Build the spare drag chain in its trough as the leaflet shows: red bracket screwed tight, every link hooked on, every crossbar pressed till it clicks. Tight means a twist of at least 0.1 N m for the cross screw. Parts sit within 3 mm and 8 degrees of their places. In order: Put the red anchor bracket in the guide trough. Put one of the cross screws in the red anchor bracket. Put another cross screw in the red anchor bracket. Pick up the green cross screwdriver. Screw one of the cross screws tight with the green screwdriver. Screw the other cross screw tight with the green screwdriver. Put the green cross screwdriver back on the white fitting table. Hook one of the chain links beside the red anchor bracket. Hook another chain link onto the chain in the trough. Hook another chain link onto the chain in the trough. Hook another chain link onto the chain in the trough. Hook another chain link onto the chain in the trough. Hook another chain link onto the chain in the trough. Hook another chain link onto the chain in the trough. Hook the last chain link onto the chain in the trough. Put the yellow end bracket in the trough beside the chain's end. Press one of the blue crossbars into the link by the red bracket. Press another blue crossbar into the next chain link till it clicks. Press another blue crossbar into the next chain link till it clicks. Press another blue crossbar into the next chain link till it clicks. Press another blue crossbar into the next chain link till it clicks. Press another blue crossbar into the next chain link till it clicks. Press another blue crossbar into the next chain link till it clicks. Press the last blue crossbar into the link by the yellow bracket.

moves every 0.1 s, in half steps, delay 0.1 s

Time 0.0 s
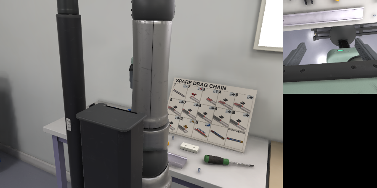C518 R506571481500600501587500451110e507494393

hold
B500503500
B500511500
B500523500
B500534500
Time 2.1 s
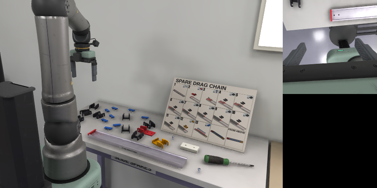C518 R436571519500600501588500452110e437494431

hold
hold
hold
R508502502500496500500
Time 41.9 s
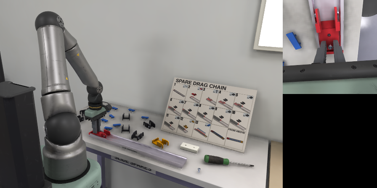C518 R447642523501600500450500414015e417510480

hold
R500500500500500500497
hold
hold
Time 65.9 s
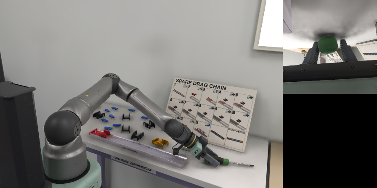C518 R585644470581558487516499599047e467577522

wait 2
R499500502500500500497
hold
R500500500500500500497
hold
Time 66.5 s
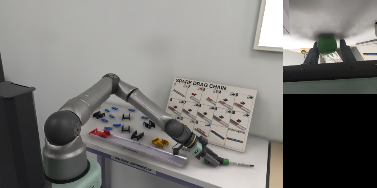C518 R585644470581558487516499599040e466577522

R500500500500500500497
hold
R500500500500500500497
hold
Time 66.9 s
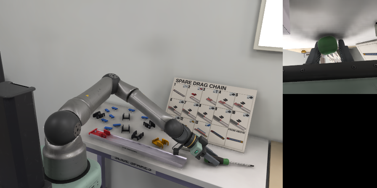C518 R585644470581558487516499599034e466577522

R500500500500500500497
hold
R500500500500500500497
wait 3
R500488500
R500474500
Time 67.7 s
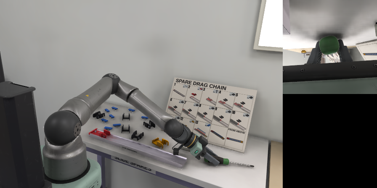C518 R585644470581558487516499599034e466576522

R496454503499500502500
R492438509500500504500e487420486
R485428519502500513497e483388472
R477424524504502521500e484362452
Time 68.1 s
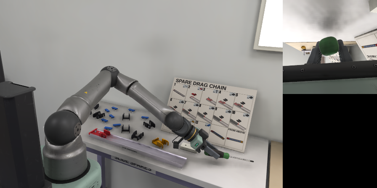C518 R584633471579560487516500599034e464559518

R477430521508504523500e490352432
R479444520512508520500e491386438
R482456520515512518500e486440464
R482462520518516517500e482474487
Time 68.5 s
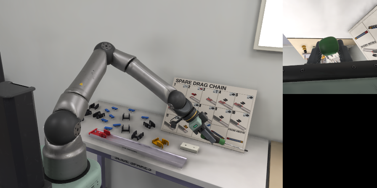C518 R579619476568573489521495598034e461535507

R479470518519520515500
R479476518519520515500
R477482521517522514500
R476484518515522513500
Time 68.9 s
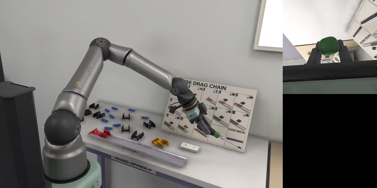C518 R574612481556583491538484591034e457536508

R475488520515522513500
R477488521515522513500
R478490522515524513500
R479490520515524513500
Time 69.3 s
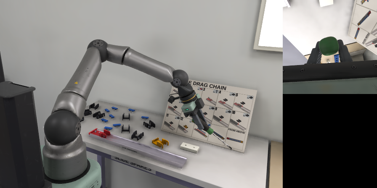C518 R568610485545589492555479580034e455538510

R479492520514524512500
R478494519514524512500
R476496523514524512500
R477498521512526511500
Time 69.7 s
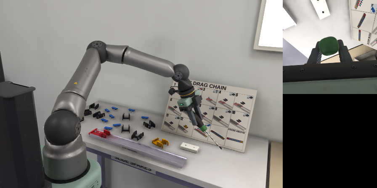C518 R564608489536593494570477568034e454539511

R477498521510526510500
R477494521509526512500
R478494519511526513500
R478498519509526512500
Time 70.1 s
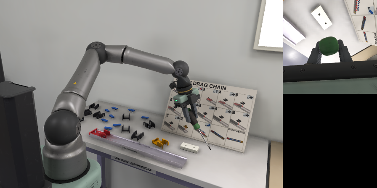C518 R558607494527596496584479550034e454540512

R478498519508526511500
R478496522508528511500
R478494522508528511500
R478494522508528511500
